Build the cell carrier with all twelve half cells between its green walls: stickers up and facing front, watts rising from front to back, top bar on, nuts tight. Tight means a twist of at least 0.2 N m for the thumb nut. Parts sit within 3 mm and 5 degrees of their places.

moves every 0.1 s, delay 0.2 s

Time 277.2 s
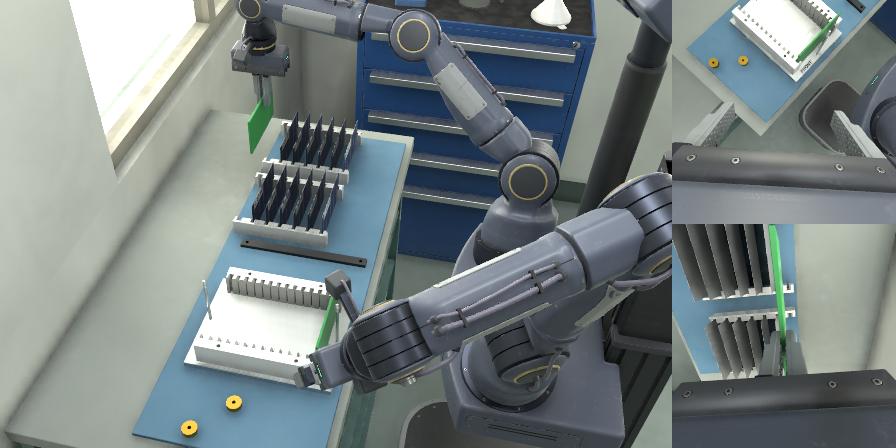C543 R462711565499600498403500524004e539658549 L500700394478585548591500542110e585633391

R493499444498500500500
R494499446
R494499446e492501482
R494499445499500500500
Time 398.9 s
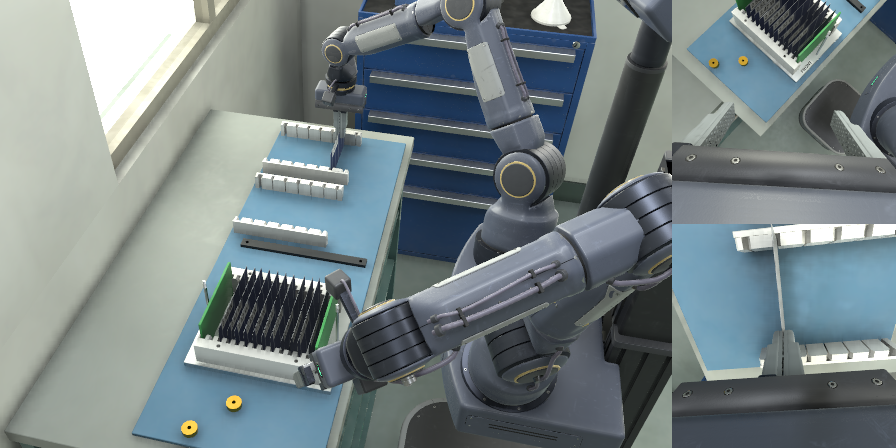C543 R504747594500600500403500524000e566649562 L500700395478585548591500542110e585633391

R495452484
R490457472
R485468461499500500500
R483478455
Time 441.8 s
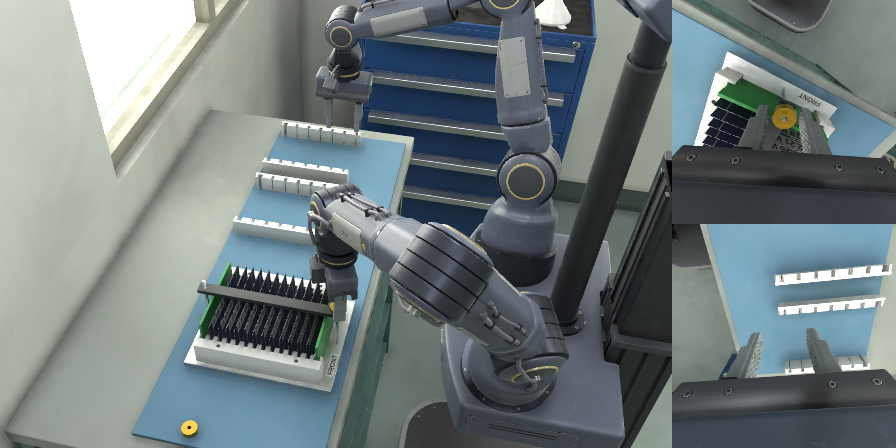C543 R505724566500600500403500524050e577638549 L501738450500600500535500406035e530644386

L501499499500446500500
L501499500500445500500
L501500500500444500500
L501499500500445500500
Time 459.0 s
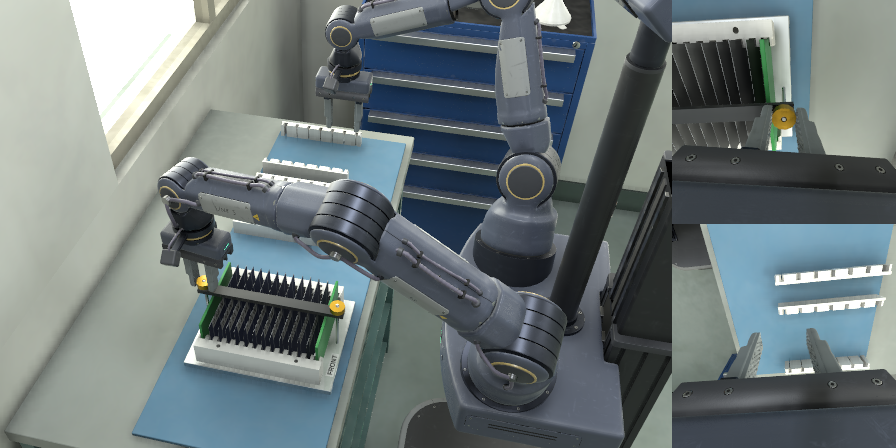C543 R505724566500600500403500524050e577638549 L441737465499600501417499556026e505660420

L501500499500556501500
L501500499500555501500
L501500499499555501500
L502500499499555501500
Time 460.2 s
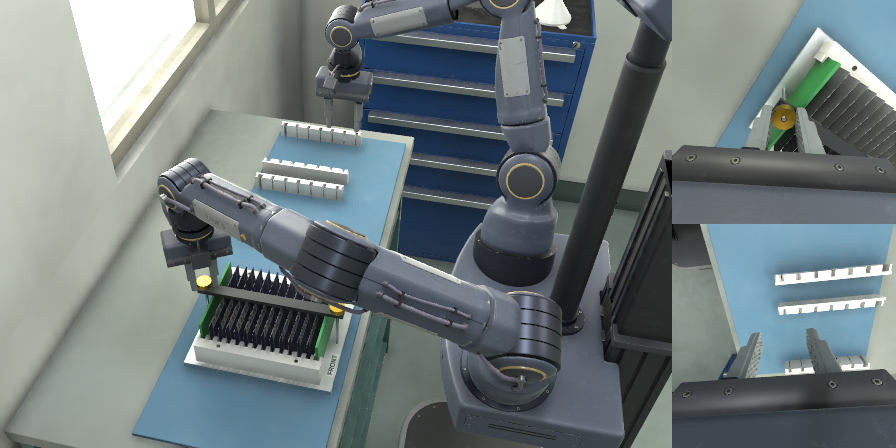C543 R505724566500600500403500524050e578638549 L442737465500600501600500507026e498668411

L501500498500554501500e495510494
L501500498500554501500
L501500498500554501500
L501500499500555501500
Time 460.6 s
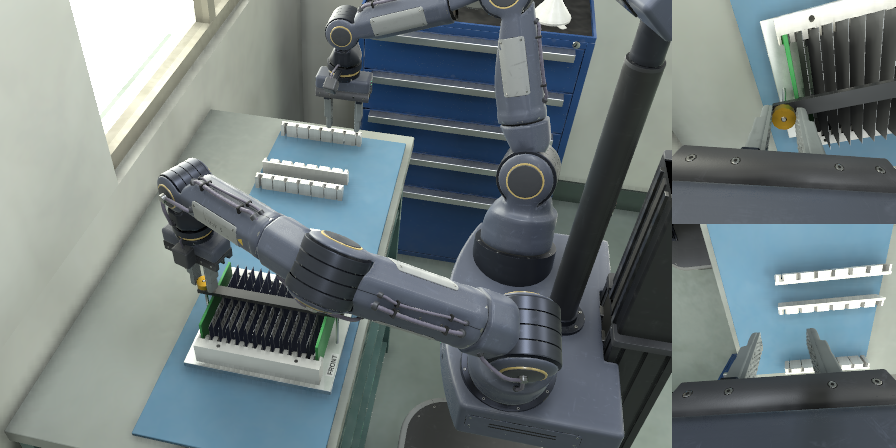C543 R505724566500600500403500524050e578638549 L442737465500600501573501432026e497672408

L501500499500555501500
L501500499500555501500e495510495
L501500499500550501510
L501500499500532501509
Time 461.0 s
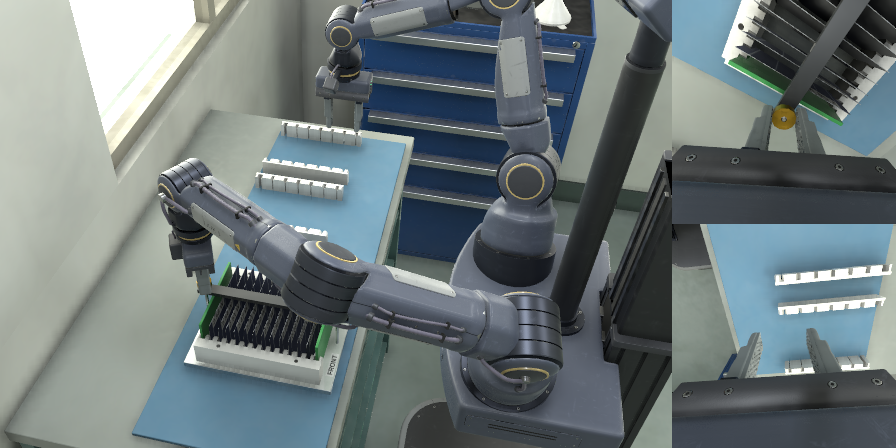C543 R505724566500600500403500524050e578638549 L442737465500600501500501400026e495675407

hold
L501499500500502500500
hold
hold
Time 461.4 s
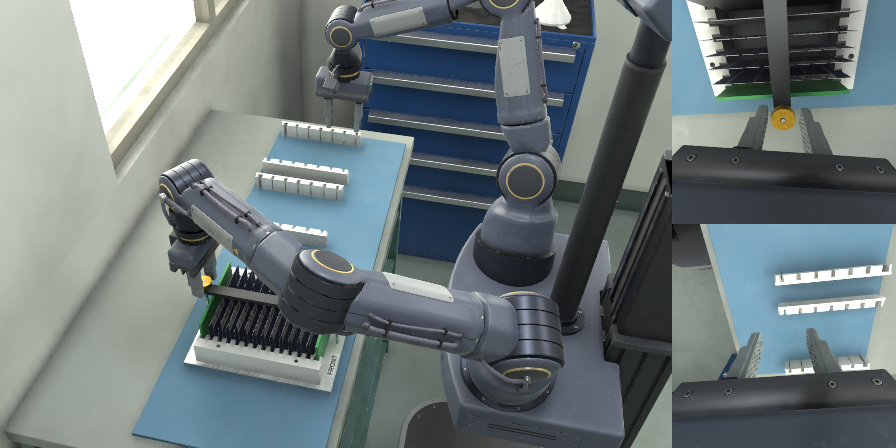C543 R505724566500600500403500524050e577638549 L442738464499600500462500407035e495676406

L501499499
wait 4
L501499500501477500500
L501500500501454500500
L501500499500446500500e502496504
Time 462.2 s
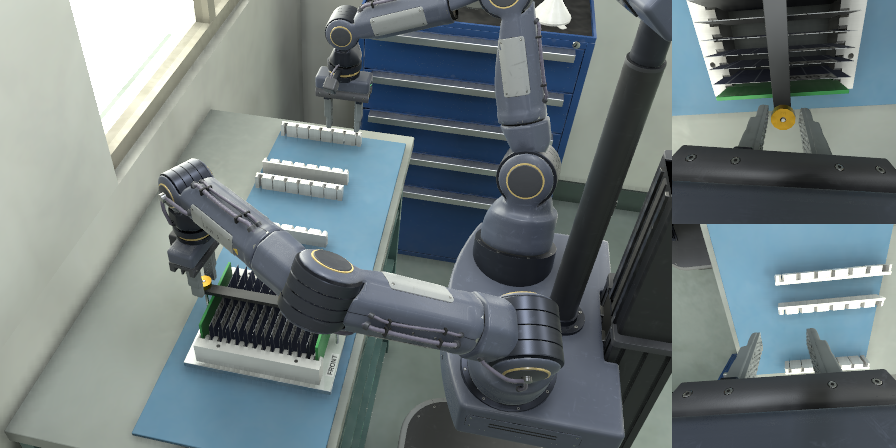C543 R505724566500600500403500524050e577638549 L442738464500600501466500406035e495675406

L501499499500445499500
L501499499501446499500
L501499499500445500500
L501499500500445500500
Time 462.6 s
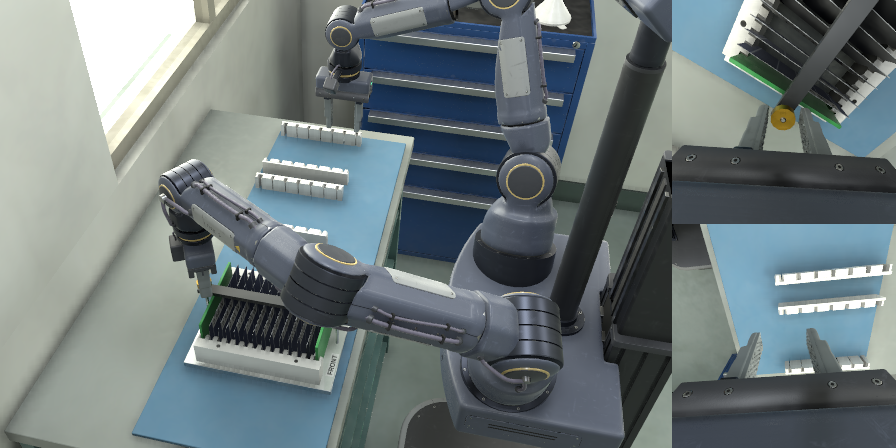C543 R505724566500600500403500524050e578638549 L442738464500600501544501410035e496672408

L501499500500444500500
L501499499500446499500e502496505
L501499499500445499500
L501500500500446500500
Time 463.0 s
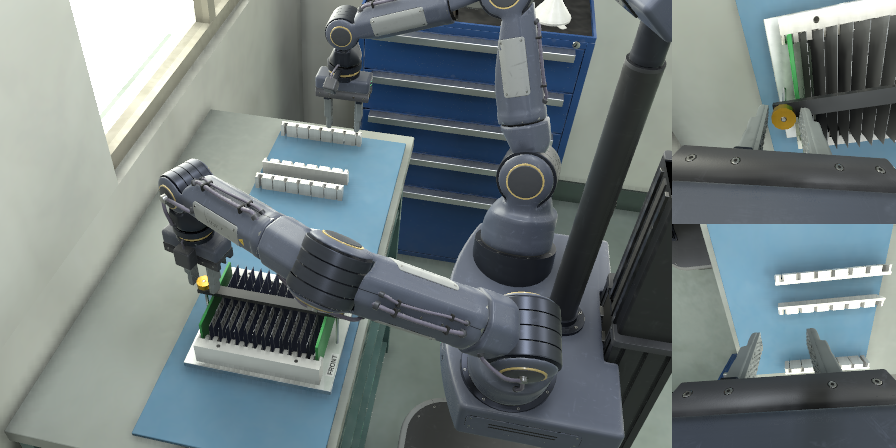C543 R505724566500600500403500524050e578638549 L442738465499600501596501472035e498669410

L501499500501446500500
L501499499501446500500e502496505
L501499499500446499500
L501500499500445499500
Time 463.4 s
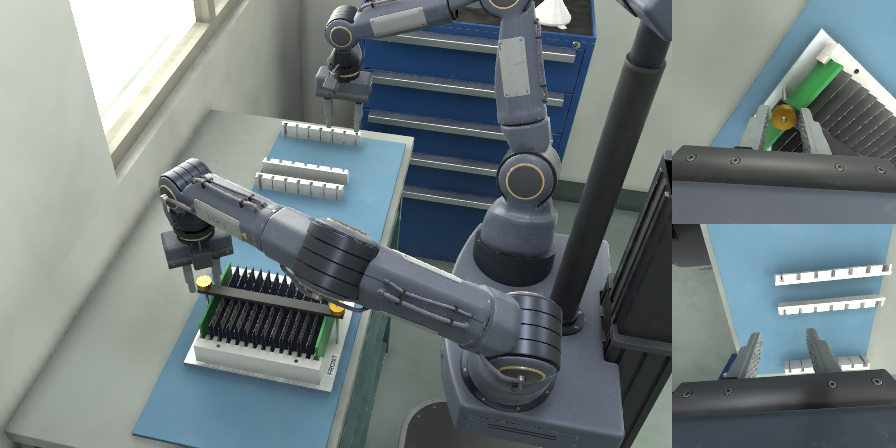C543 R505724566500600500403500524050e577638549 L442738464499600501586500551035e500666412

L501499500501445500500
L501499499501445500500
L501499499500445500500
L501499500500445499500e502497507
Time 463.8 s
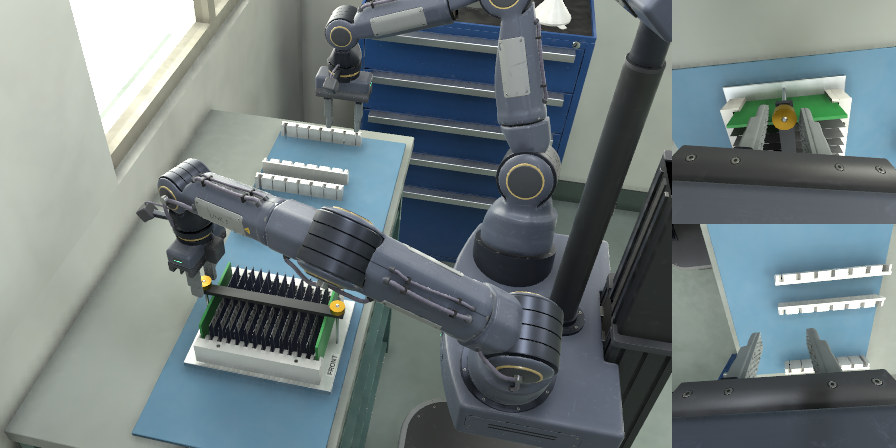C543 R505724566500600500403500524050e577638549 L442738464500600501521499598035e502663416

L501499500501445499500
L501500498500446500500
L501499499500445500500
L501499500501445500500
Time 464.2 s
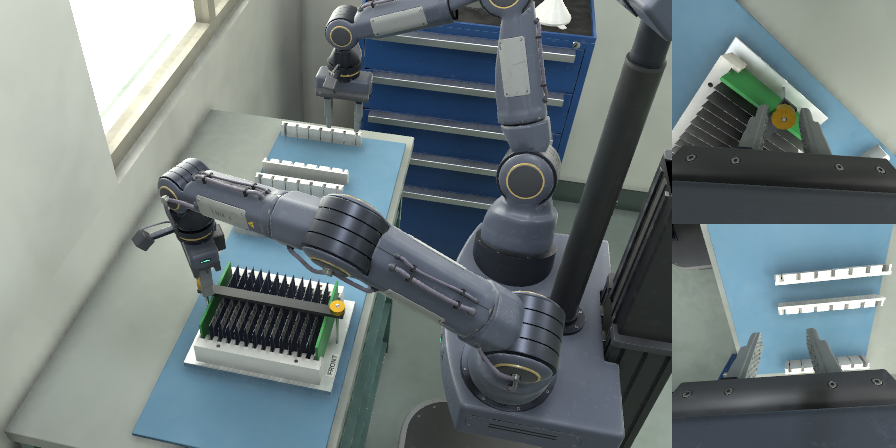C543 R505724566500600500403500524050e577638549 L441738464500600501443499582035e504661419

L501499500501446500500
L501499499500446499500e503498508
L501499499500446499500
L501500499500446500500
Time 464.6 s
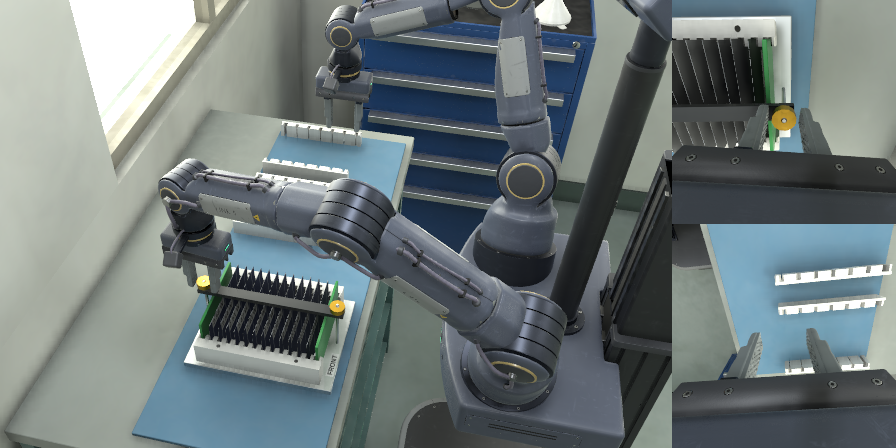C543 R505724566500600500403500524050e577638549 L442738465499600501401499513035e506658423

L501499500500449500500
L501499500500469500500
L501499499
hold
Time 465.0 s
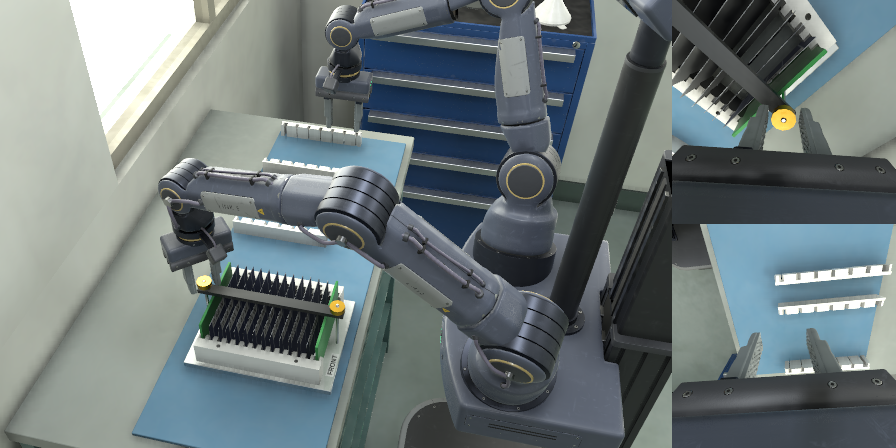C543 R505724566500600500403500524050e577638549 L442738465500600501419500442035e508657427

L501499499500500500466
hold
hold
hold
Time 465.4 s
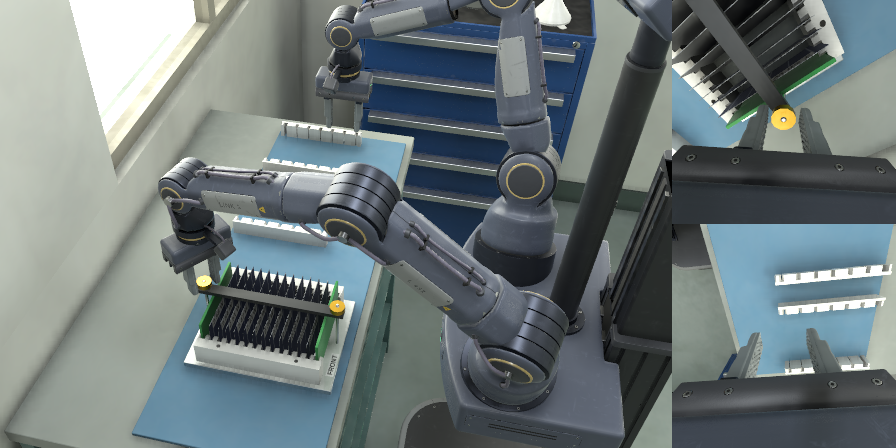C543 R505724566500600500403500524050e577638549 L442738465500600500421500438032e508657427

hold
hold
L501500499500523500500
L501500499500546501500
L501500499500554501500e494506487
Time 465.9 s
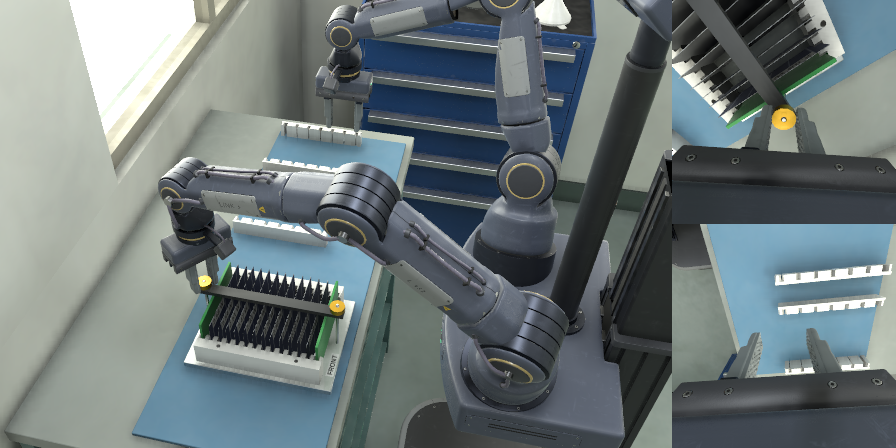C543 R505724566500600500403500524050e577638549 L442738465500600500419500442026e507657426

L501500499500555500500
L501500499500555500500
L501500499500555501500
L501499499500555501500
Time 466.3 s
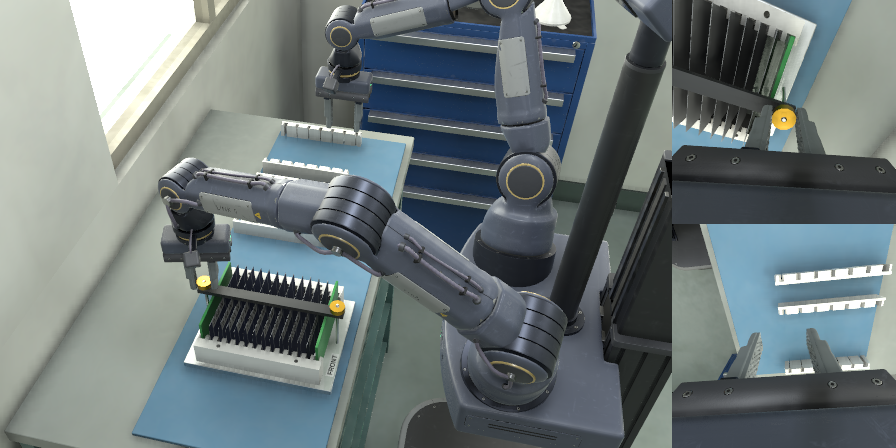C543 R505724566500600500403500524050e577638549 L442738465500600501402500518026e505659422

L501499499500555501500
L501499499500554501500
L501499499500555501500e493508490
L501499499500555500500
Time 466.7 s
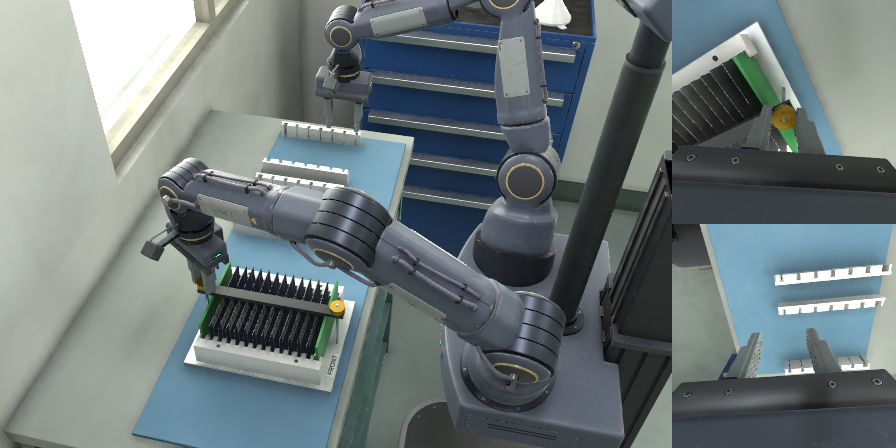C543 R505724566500600500403500524050e578638549 L441738465500600501446499584026e503661418

L501499499500556500500
L501499499500556501500
L501499499500554501500
L501499499500555501500
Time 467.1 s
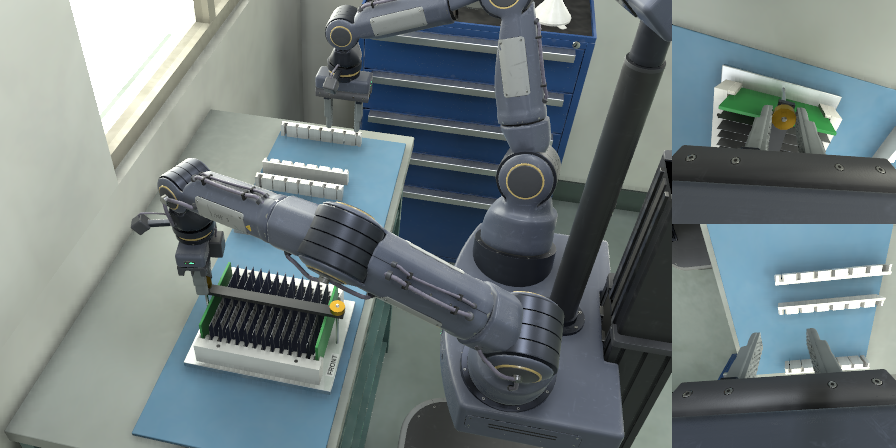C543 R505724566500600500403500524050e578638549 L441738465500600501526499597026e501664415

L501499498499554501500e494509493
L501499498499555501500
L501499498500554501500
L501499498500555501500
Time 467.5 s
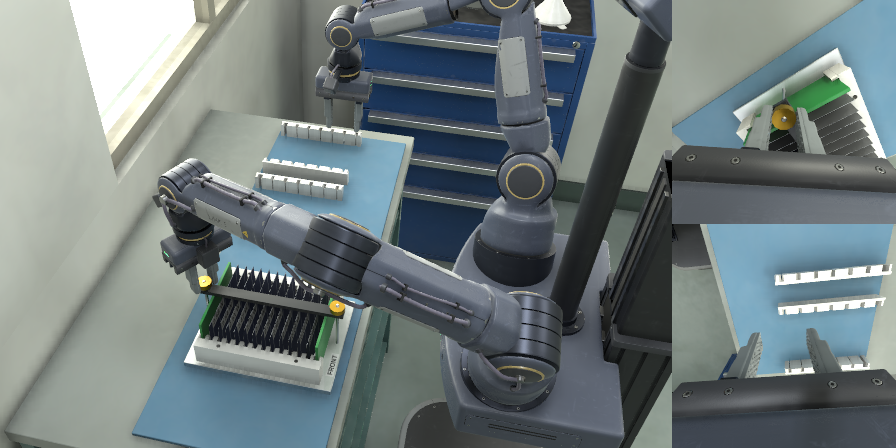C543 R505724566500600500403500524050e578638549 L441738465500600501588500547026e499667411

L501499498499556501500
L501499498499556501500
L501499498500555501500e495510495
L501499498500555501500
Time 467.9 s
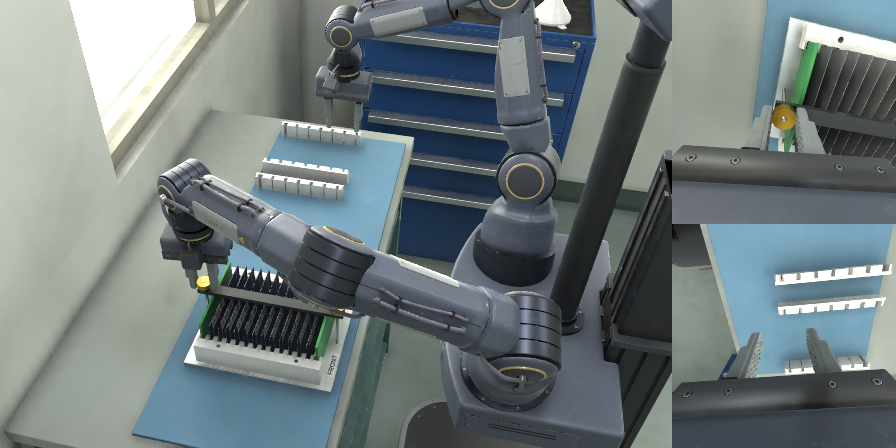C543 R505724566500600500403500524050e578638549 L442738465500600501595500467026e498670410

L501499498500555501500
L501499499500555501500
L501499499500556501500e496509495
L501499499500555501500
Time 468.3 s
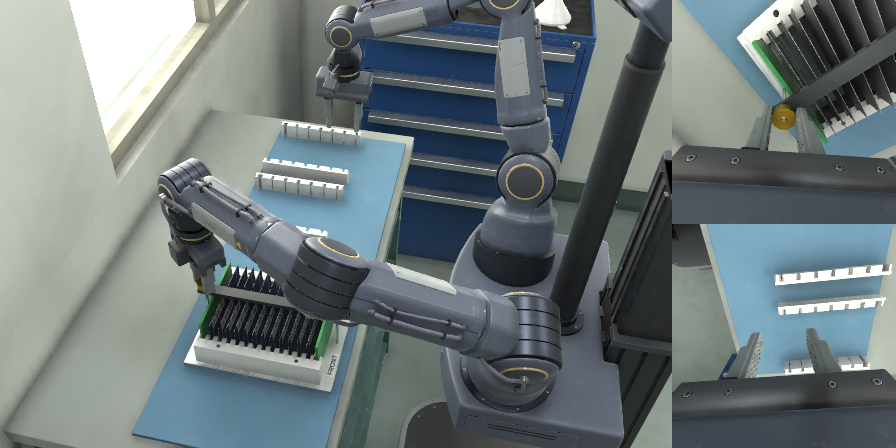C543 R505724566500600500403500524050e578638549 L442738465500600501541500409026e496673408

L501499499500550501510
L501499499500532501509
hold
L501499499500502500500
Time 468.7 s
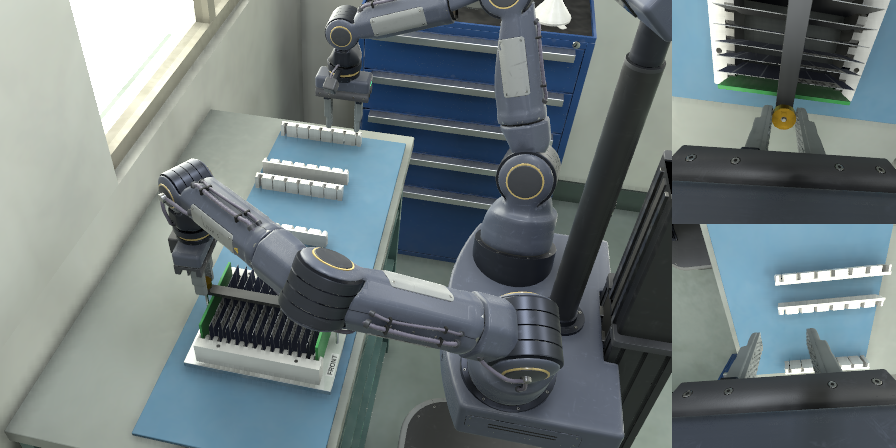C543 R505724566500600500403500524050e578638549 L442738465500600501466500406027e495676406

hold
hold
hold
hold
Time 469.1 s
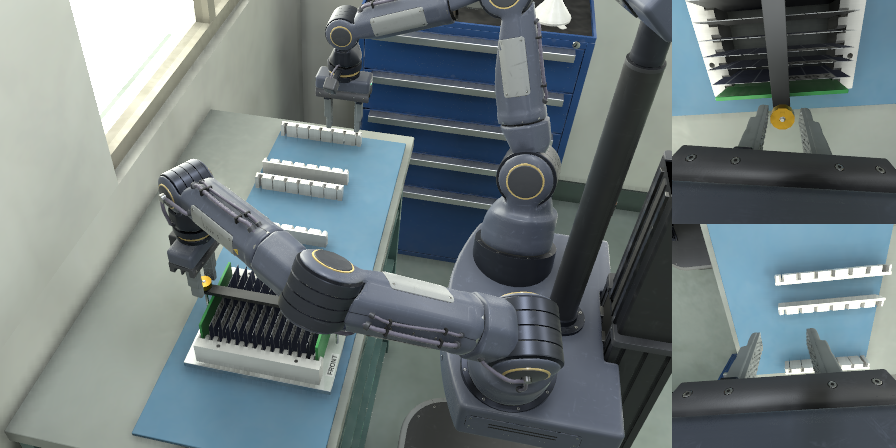C543 R505724566500600500403500524050e577638549 L442738464500600501462500407035e495676406

L501499500501477500500
L501499500501454500500e501497503
L501499500500445500500
L501500499500445499500
L501499499501445499500
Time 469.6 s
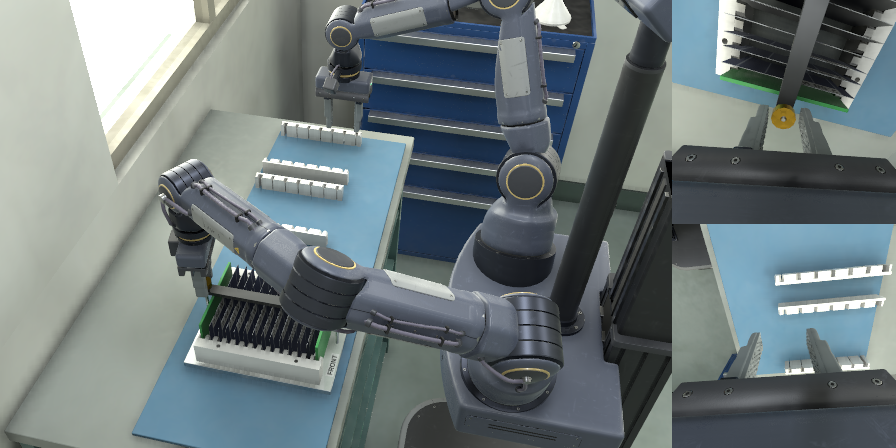C543 R505724566500600500403500524050e578638549 L442738464499600501515501401035e496674407

L501499499500445500500e502495504
L501499500500446500500
L501499500500445500500
L501499499500446499500
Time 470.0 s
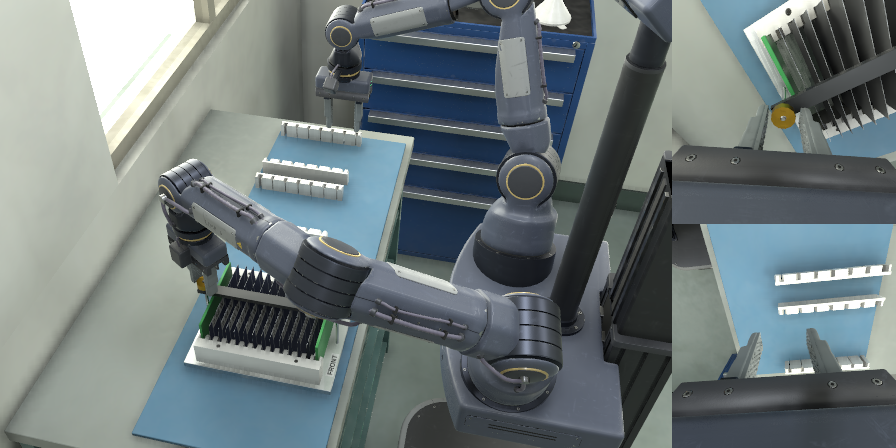C543 R505724566500600500403500524050e578638549 L442738464500600501583501444035e497671409

L501499499501446499500
L501499499501446500500
L501499500500445500500e502496505
L501499499500445499500
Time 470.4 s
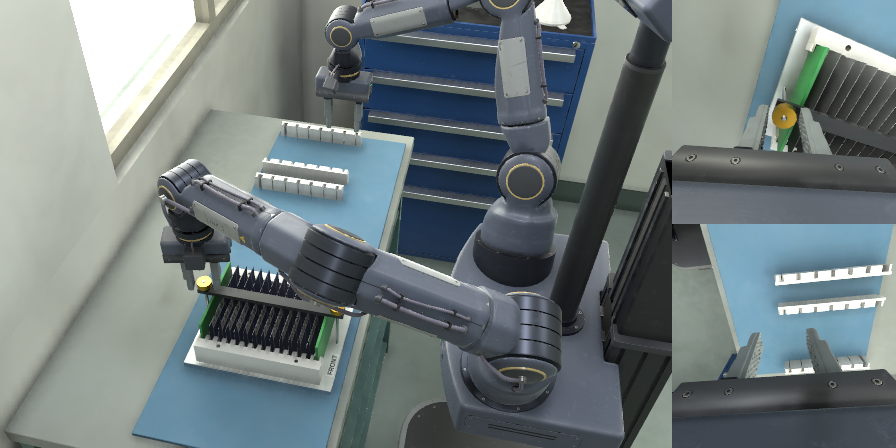C543 R505724566500600500403500524050e578638549 L441738464499600501598500522035e499667411

L501500499500445499500
L501499500500445500500
L501499500500445500500
L501499499501446500500
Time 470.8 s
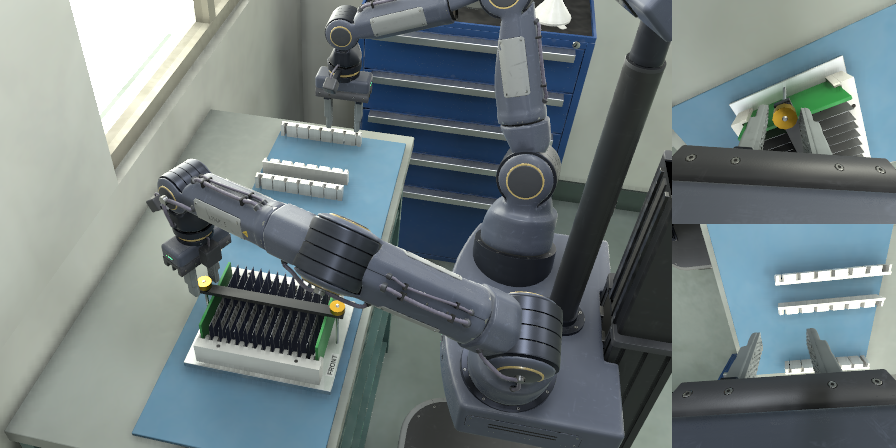C543 R505724566500600500403500524050e577638549 L441738464500600500550500587035e501665414

L501499499501444500500
L501499499501444499500e503497507
L502499500500446499500
L501499499500446500500
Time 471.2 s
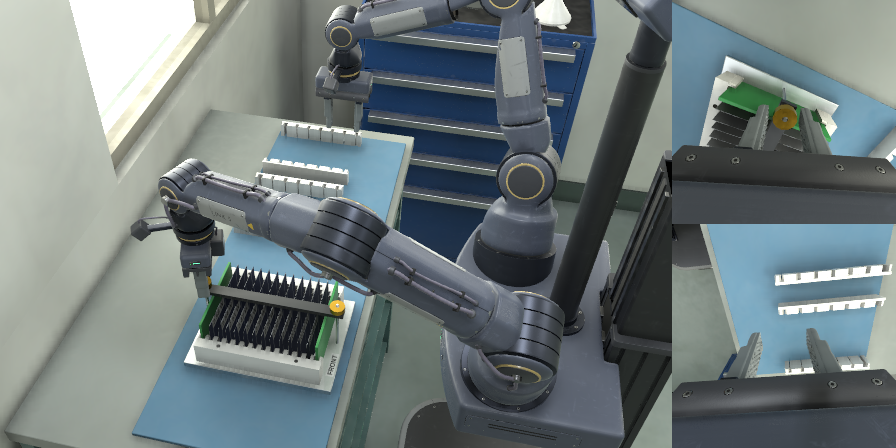C543 R505724566500600500403500524050e577638549 L442738465500600501470499595035e503662417

L501499500500446500500
L501500499501444500500e502497507
L501499499501445500500
L501499499500446499500
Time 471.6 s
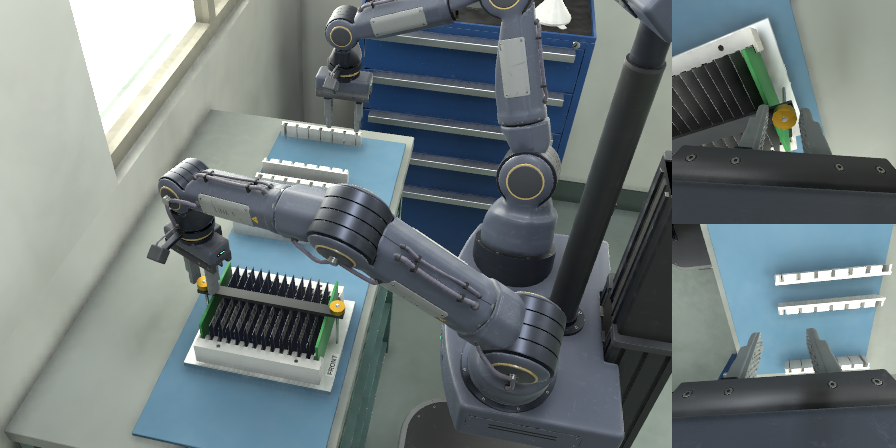C543 R505724566500600500403500524050e578638549 L442738465500600501410499543035e505660421

L501499500500446499500
L501499500500446500500
L501499499500449500500
L501499499500469500500
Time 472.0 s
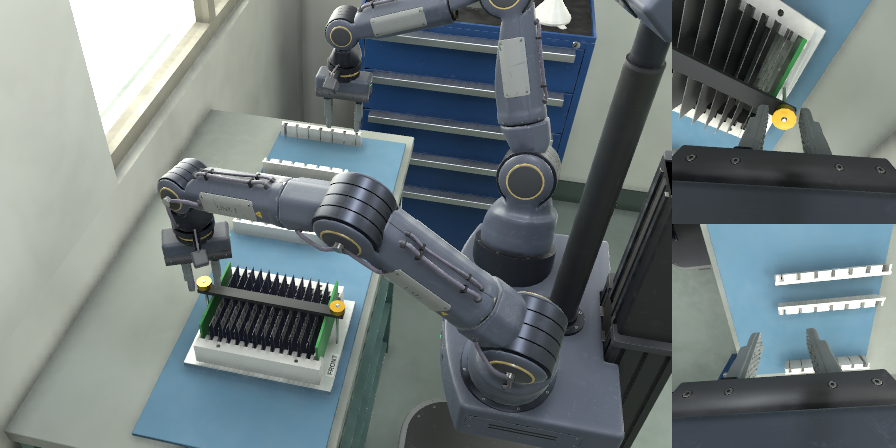C543 R505724566500600500403500524050e578638549 L442738465500600501407500463035e507658425

L500500499500489500500
hold
L501499499500500500466
hold
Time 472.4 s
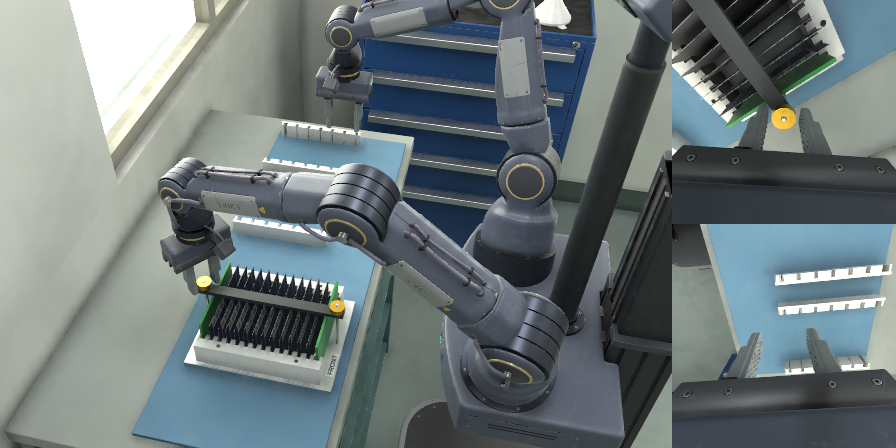C543 R505724566500600500403500524050e578638549 L441738465500600501421500438035e508657427

hold
hold
hold
hold
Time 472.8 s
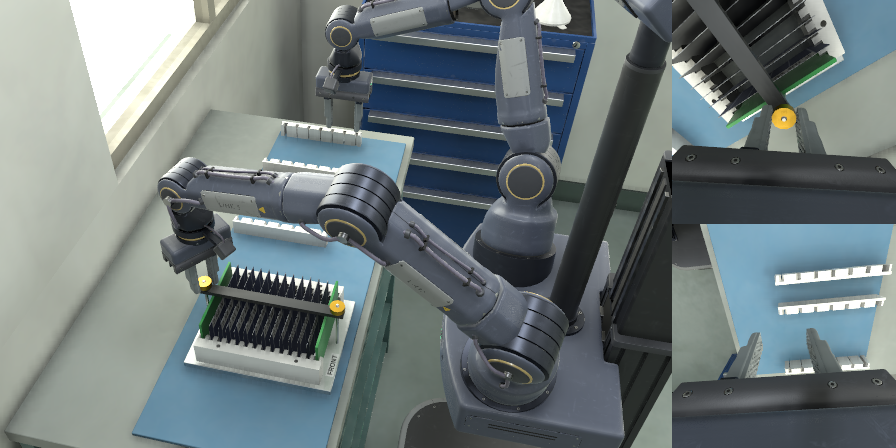C543 R505724566500600500403500524050e578638549 L442737465500600501421500438026e508657427

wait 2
L501500499500523501500e496503492
L501500499500546501500
L501500499500555501500
L501500499500555501500
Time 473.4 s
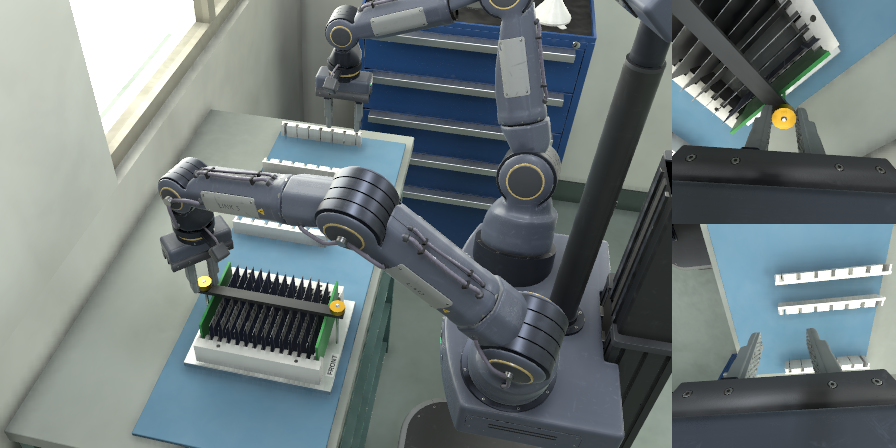C543 R505724566500600500403500524050e578638549 L442738465500600501405500467026e507658424

L501500499500554500500
L501500499500555500500
L501500499500555501500
L501500499500555501500
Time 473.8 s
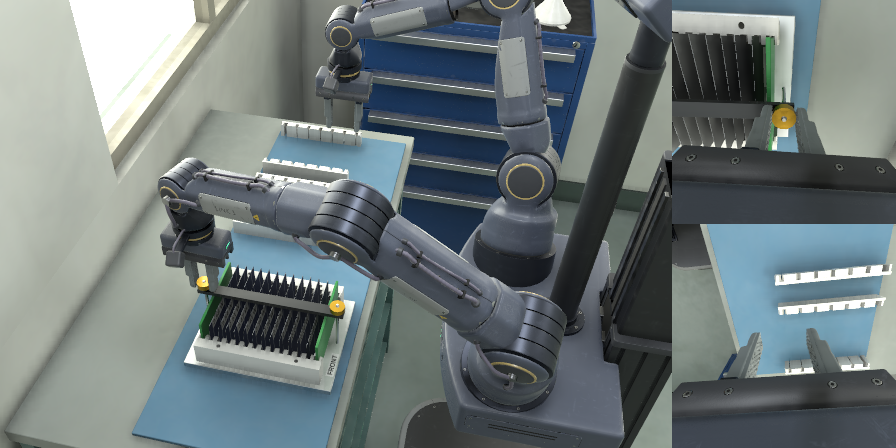C543 R505724566500600500403500524050e578638549 L442738465500600501412500547026e505660421

L501499499500554501500e493508489
L501499499500555500500
L501499499500555500500
L501499499500554501500
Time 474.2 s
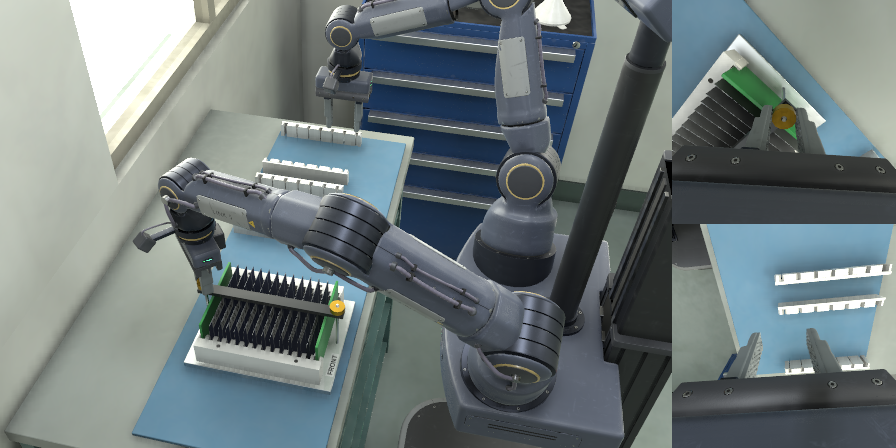C543 R505724566500600500403500524050e578638549 L441738465500600501475499597026e502663417

L501499499500555501500
L501499499500555501500
L501499499500554501500
L501499499499554501500e494509493
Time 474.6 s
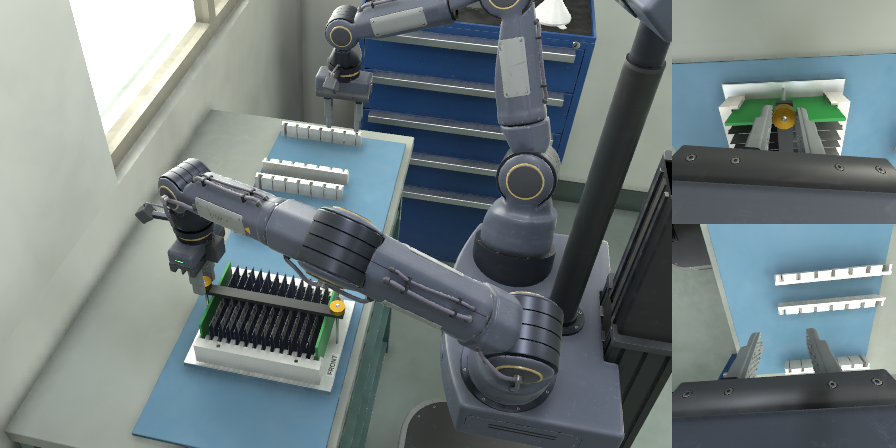C543 R505724566500600500403500524050e578638549 L441738465500600501555499584026e501665414

L501499499499554501500
L501499499500555501500
L501499499500555501500
L501499499500555501500
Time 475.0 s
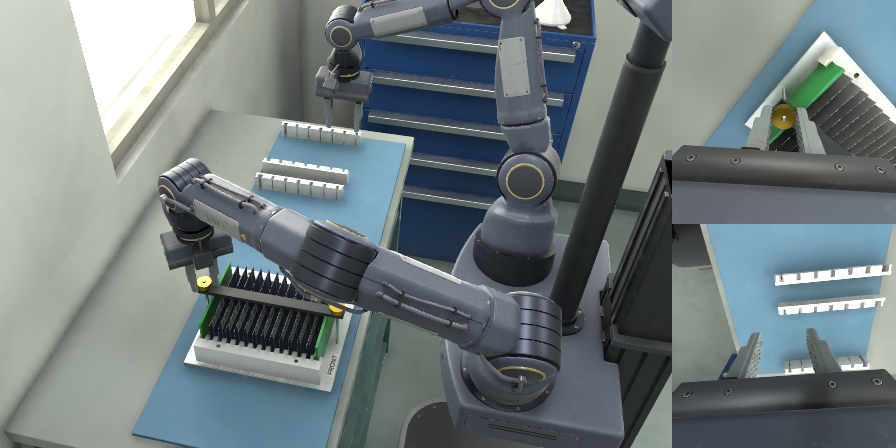C543 R505724566500600500403500524050e578638549 L442738465500600501598500519026e499668411

L501499499499554501500
L501499499500555501500e495510494
L501499499500555501500
L501499499500555501500
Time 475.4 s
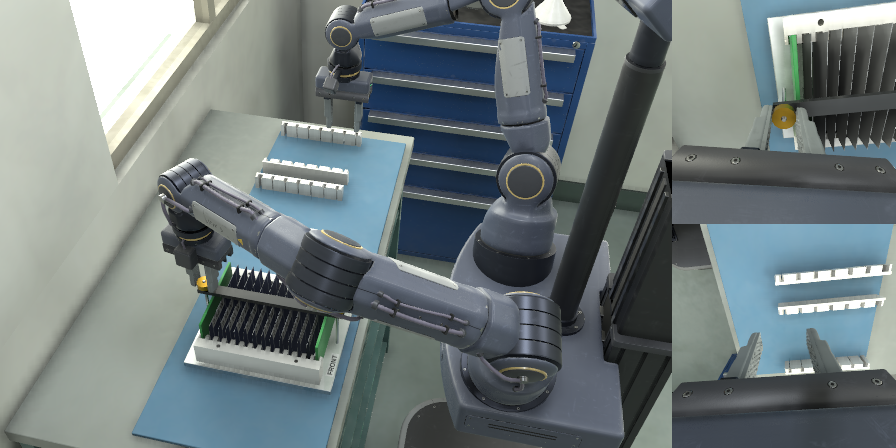C543 R505724566500600500403500524050e578638549 L442738465500600501580500441026e497671409

L501499499500555501500
L501499499500555501500
L501499499500554501500e496510495
L501499499500552501510
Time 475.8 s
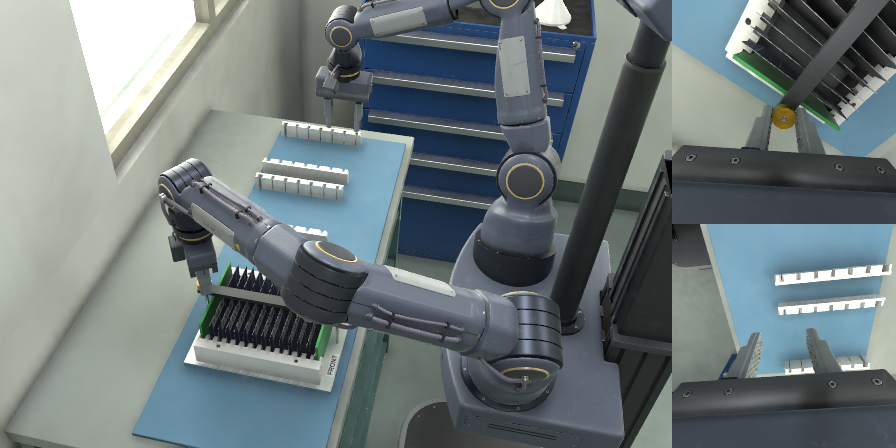C543 R505724566500600500403500524050e578638549 L442738465500600501511501401026e496674407

L501499499500532500509
L501499499500512500500
hold
hold
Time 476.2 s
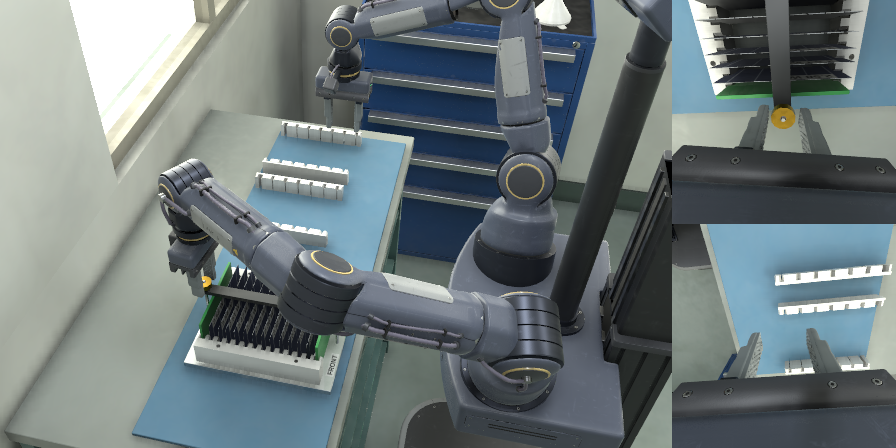C543 R505724566500600500403500524050e578638549 L442738464500600501462500407036e495676406

hold
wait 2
L501499499500477500500
L501499499500454500500
L501499500501446500500
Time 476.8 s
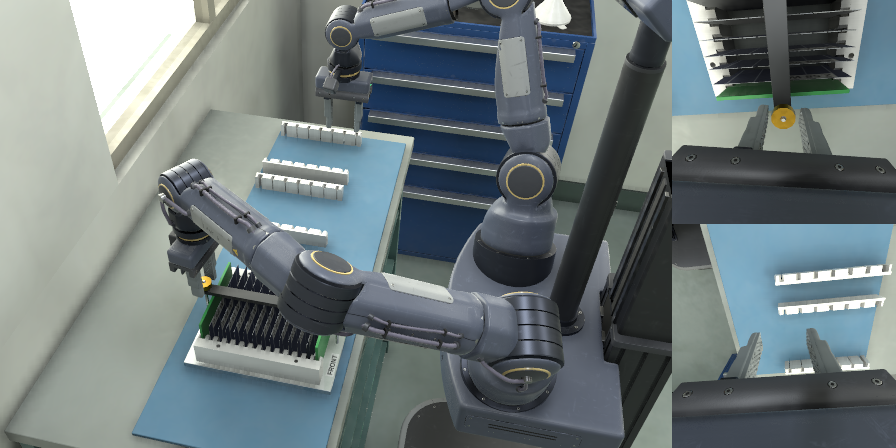C543 R505724566500600500403500524050e577638549 L442738464500600501466501406035e495676406

L501500500501446500500e502496503
L501499499500445499500
L501499499500445499500
L501499500500446500500
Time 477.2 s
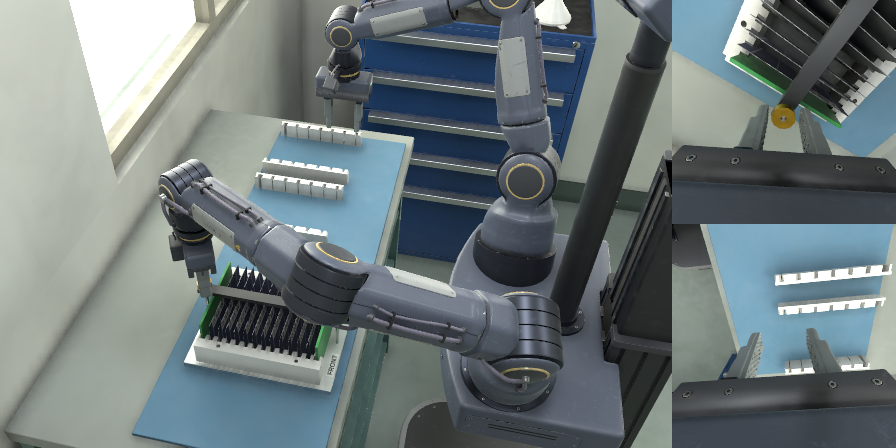C543 R505724566500600500403500524050e578638549 L442738464500600501545501410035e496673408

L501499499500444500500e502495504
L501499500500445500500
L501500499501446500500
L501499499501445500500
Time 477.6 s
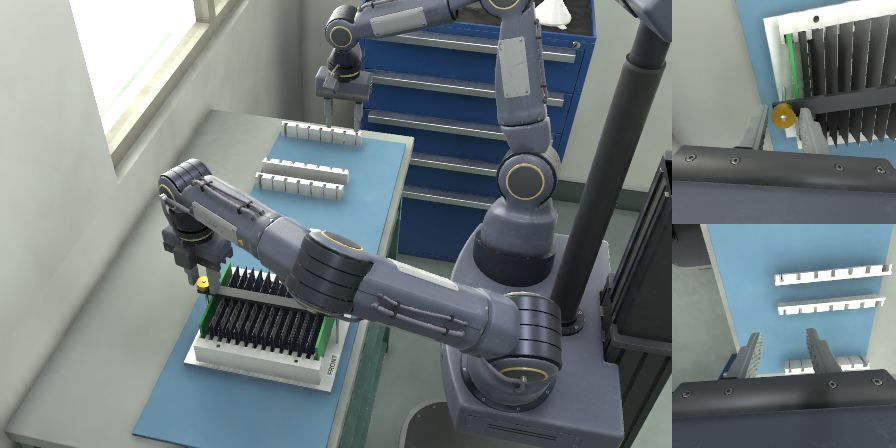C543 R505724566500600500403500524050e577638549 L442737464500600501596501471035e498670410

L501499499500446499500
L501499500500444499500
L501499500500444500500e502496506
L501499499501446500500
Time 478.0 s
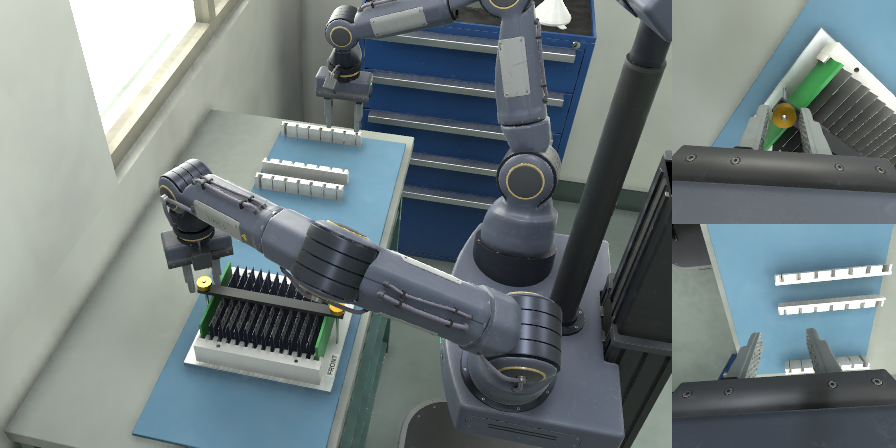C543 R505724566500600500403500524050e577638549 L442738464500600501586500551035e500666413

L501499499501446499500
L501499499500446499500
L501499500500445500500
L501499500500446500500
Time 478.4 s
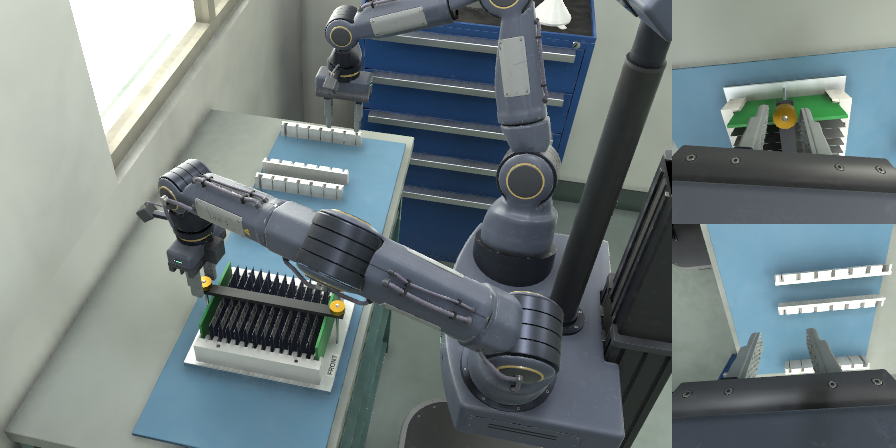C543 R505724566500600500403500524050e577638549 L442738464500600501521499598035e501663415

L501499499501445500500
L501499499501445500500e503497506
L501499499500445500500
L501500499500445499500
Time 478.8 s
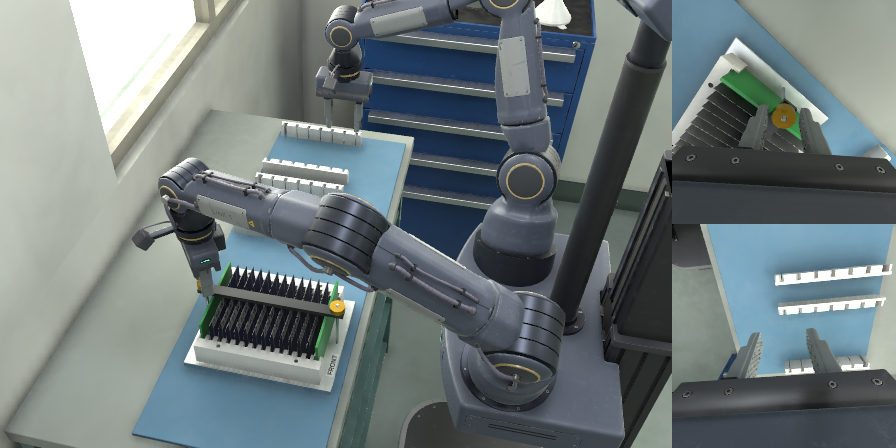C543 R505724566500600500403500524050e577638549 L441738464499600501443499582035e504661419

L501499500501446500500
L501499499501445500500
L501499499500445500500
L501500499500445499500e502498509
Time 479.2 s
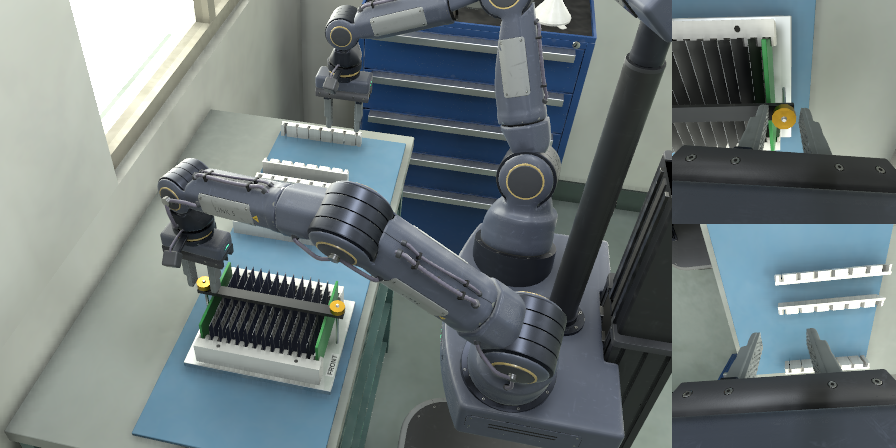C543 R505724566500600500403500524050e578638549 L442738465499600501401499514035e506658423

L501500500501449499500
L501500500500468500500
L501501499
hold
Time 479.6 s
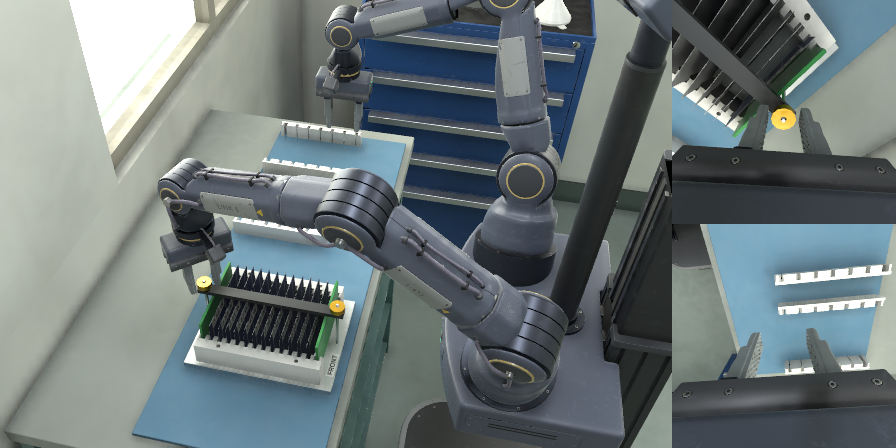C543 R505724566500600500403500524050e577638549 L441738464500600501418501442035e507657426

hold
L501499499500500500466
hold
hold
hold
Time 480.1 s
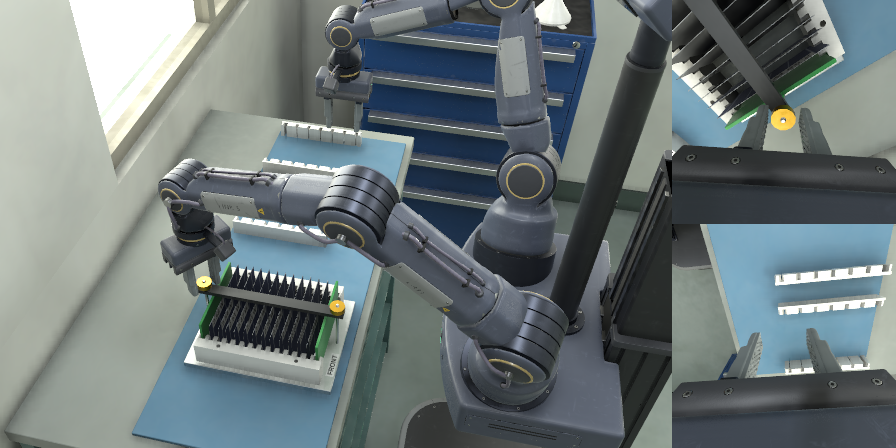C543 R505724566500600500403500524050e577638549 L442738464500600500421500438035e507657426

hold
hold
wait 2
L501499499500523501500
L501499499500546501500
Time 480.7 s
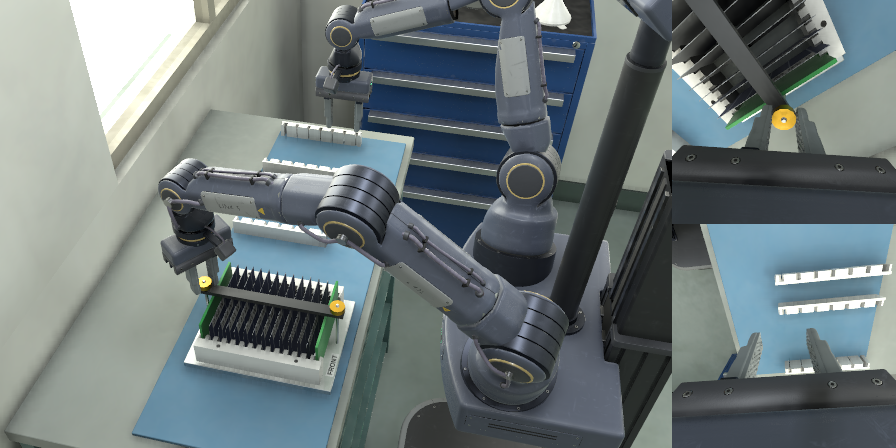C543 R505724566500600500403500524050e577638549 L442738464500600500421500438026e507657426

L501499499500554500500
L501499499500554500500
L501499499500555500500e493508488
L501499499500554501500
